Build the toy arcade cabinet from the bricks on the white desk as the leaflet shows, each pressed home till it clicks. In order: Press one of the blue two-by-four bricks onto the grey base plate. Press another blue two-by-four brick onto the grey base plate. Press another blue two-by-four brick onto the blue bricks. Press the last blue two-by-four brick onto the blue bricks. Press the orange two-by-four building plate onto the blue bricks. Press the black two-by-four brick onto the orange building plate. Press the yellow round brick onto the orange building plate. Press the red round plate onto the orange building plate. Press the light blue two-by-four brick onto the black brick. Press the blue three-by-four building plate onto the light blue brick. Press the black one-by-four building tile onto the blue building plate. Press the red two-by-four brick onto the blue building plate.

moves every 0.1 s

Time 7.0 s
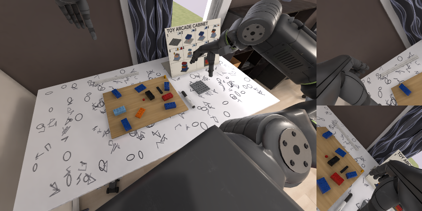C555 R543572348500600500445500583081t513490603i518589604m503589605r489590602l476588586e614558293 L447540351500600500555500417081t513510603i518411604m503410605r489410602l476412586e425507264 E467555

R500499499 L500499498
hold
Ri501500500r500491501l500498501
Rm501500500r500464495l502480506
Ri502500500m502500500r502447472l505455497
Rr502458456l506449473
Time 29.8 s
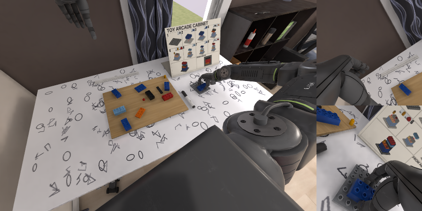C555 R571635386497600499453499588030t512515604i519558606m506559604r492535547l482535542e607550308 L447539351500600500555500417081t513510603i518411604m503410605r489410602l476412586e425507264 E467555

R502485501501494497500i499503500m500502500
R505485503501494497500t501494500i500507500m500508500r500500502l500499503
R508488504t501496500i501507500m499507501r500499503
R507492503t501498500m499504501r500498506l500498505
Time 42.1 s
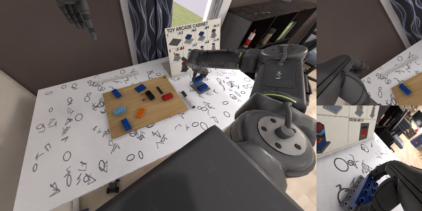C555 R563627394498600500583501556057t512506605i519577606m504576605r492535547l482535543e590553327 L448540350500600500555500417081t513510603i518411604m503410605r489410602l476412586e424507264 E467555

R516516501
R507517499500500500500
R502515498
R500511498
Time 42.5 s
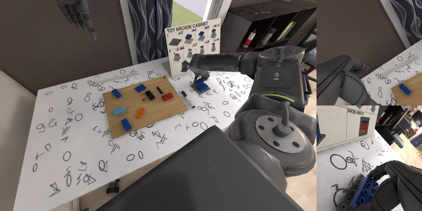C555 R566632394499600500583501556057t512506605i519577606m504576605r492535547l482535543e590554326 L447540350500600500555500417081t513510603i518411604m503410605r489410602l476412586e424507264 E467555

R501507498
hold
R500501498
hold
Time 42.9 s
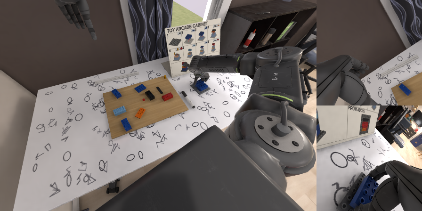C555 R566634394498600500583501556057t512506605i519577606m504576605r492535547l482535543e589555327 L447540350500600500555500417081t513510603i518411604m503410605r489410602l476412586e424507264 E467555

hold
R500499499
hold
R501500499499501498500
R503501499499502497500
R503502499499502497500
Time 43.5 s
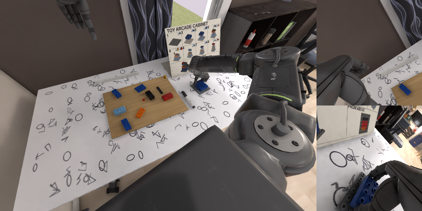C555 R567634394500600499584500555057t512506605i519577606m504576605r492535547l482535543e589555327 L447540350500600500555500417081t513510603i518411604m503410605r489410602l476412586e424507264 E467555

R502502500
hold
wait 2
R501499498
R502499497
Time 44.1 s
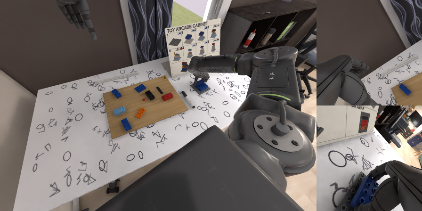C555 R567635394501600499584499554057t512506605i519577606m504576605r492535547l482535543e588555328 L447540350500600500555500417081t513510603i518411604m503410605r489410602l476412586e424507264 E467555

hold
hold
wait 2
R499499498
hold
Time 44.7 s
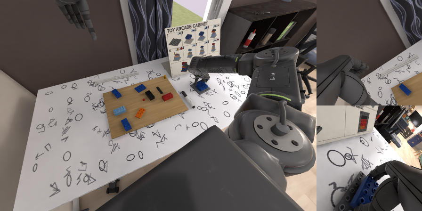C555 R568635393501600499584499554057t512506605i519577606m504576605r492535547l482535543e588555327 L447540350500600500555500417081t513510603i518411604m503410605r489410602l476412586e424507264 E467555

R499500497
hold
R500502498
R500503499
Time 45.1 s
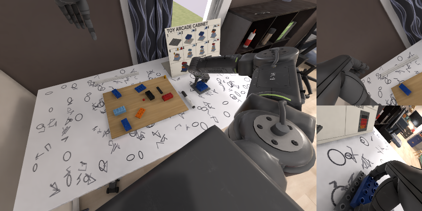C555 R568636393501600499584499554057t512506605i519576606m504576605r492535547l482535543e588555327 L447540350500600500555500417081t513510603i518411604m503410605r489410602l476412586e424507264 E467555

R500504499
R500506499
R500508499
R500510499
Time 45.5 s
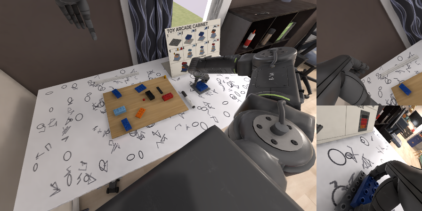C555 R568636394502600499584499554057t512507604i519577606m504576605r492535547l482535543e588556328 L448540351500600500555500417081t513510603i518411604m503410605r489410602l476412586e425507265 E467555

R501512499t502542488m501474493r499501500
R501513499499500500500
Rt504543488i499481499m500476495
R500510498
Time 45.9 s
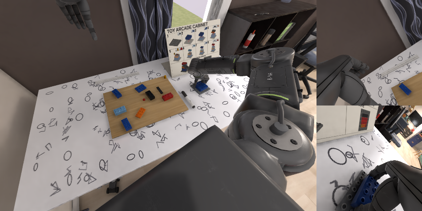C555 R568637394501600499584499554057t512506604i519576606m505576604r491536547l482535543e588556329 L448540351500600500555500417081t513510603i518411604m503410605r489410602l476412586e425507265 E467555

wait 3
R500508498
R500505498
R500503499
R500501499
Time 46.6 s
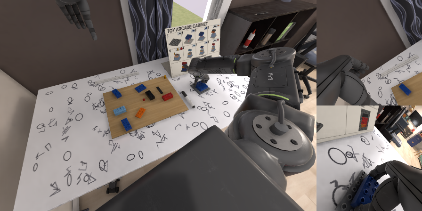C555 R568637394502600499584499554057t512506604i519576606m505576604r491536547l482535543e588556329 L448540351500600500555500417081t513510603i518411604m503410605r489410602l476412586e425507265 E467555

hold
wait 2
R500501499t501523497i500491500m500487499
Rt500499500i500499500m500499500
Ri500501500m500501500
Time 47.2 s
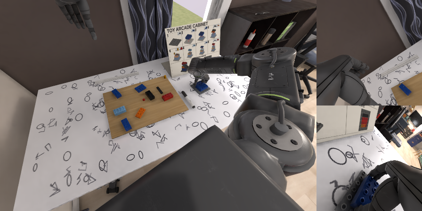C555 R568637394502600499584499554059t512505604i519577606m505577605r491536547l482535543e588556328 L448540351500600500555500417081t513510603i518411604m503410605r489410602l476412586e425507264 E467555

Rt500499500i500502500m500501500
R500500498t500499500i500502500m500502500
Rt500498500i500503501m500502500
Rt500491499i500506500m500508500r500498502l500499502
Rt500484498i500508498m500511500r500498503l501498503
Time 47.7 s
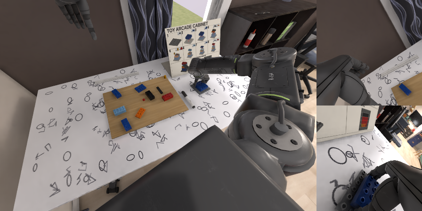C555 R568637393501600499584500554069t512500604i519582606m505581605r491536548l482535543e588556328 L448540350500600500555500417081t513510603i518411604m503410605r489410602l476412586e425507264 E467555

Rt500490499i500508497r500499506l501498504
Rt500497500i501507497m500504500r500499504
R500496499t500502501i501507497m500499500r500500504
R500490499t500503501i501505498m500497500l500500501
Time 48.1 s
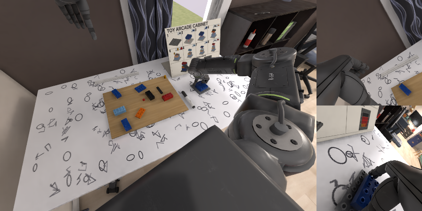C555 R568637393502600499584499554081t512491603i520587605m505590605r491534553l482533547e588556328 L447540350500600500555500417081t513510603i518411604m503410605r489410602l476412586e424507264 E467555

R499485499i500502500m500497501l500500501
R499482499r500500501l500500501
R498484499m500499500l500500502
R499489499
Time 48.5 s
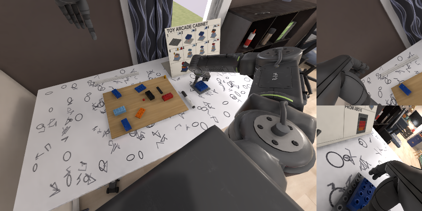C555 R567632393501600499584500554081t512493604i520589604m505586605r491534555l482533549e589555327 L447540350500600500555500417081t513510603i518411604m503410605r489410602l476412586e424507264 E467555

Ri500499501
Ri500497501
Ri500496501
hold
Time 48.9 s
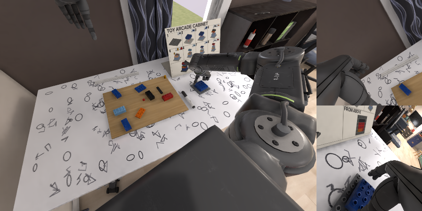C555 R567631393502600499584500554079t512493604i520584606m505586605r491534555l482533550e590555326 L447540350500600500555500417081t513510603i518411604m503410605r489410602l476412586e424507264 E467555

Rt500504500i500501499m500497500
R500499498t500510500i500497499m500491500
Rt500513500i500493499m500487500
R501499497501501500500t500512500m500488500
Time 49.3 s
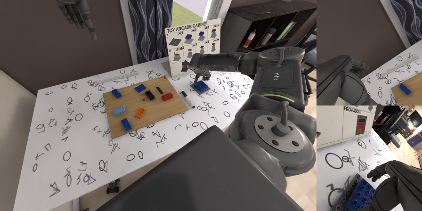C555 R567631393502600499584500554063t512503604i519578606m505577605r491534555l482533550e590555326 L447540350500600500555500417081t513510603i518411604m503410605r489410602l476412586e424507264 E467555

Rt500513500i501492499m500488500
R502499498501501501500t500513500i500490500m500488500
R502499498t500512500i500489500m500488500
R502500498t500510500i500488500m500488500
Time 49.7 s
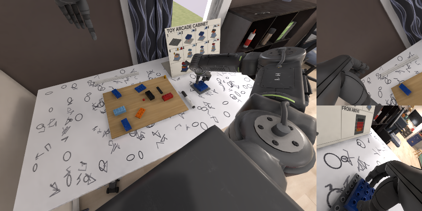C555 R568631393501600499585499553037t512516605i520568606m505564605r491534555l482533550e590555326 L447540350500600500555500417081t513510603i518411604m503410605r489410602l476412586e424507264 E467555

Rt500510500i500488500m500488500
R501500498500501500500t500510500i500487500m500490500
Rt500503500i500489500m500495500
R501499497t500504500m500497500
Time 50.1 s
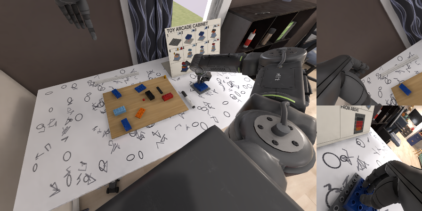C555 R569631392501600499585500553009t512528605i520551606m505549605r491534555l482533550e591555326 L447540350500600500555500417081t513510603i518411604m503410605r489410602l476412586e424507264 E467555

R501499497501501501500t501505498i500497499m500497499
R501500497t502517494i499493497m500491496r500500498l500500499
R501501498t500501500i500499500m501500500r500500501l500500501
R500502498500500500500i500501501m500502501
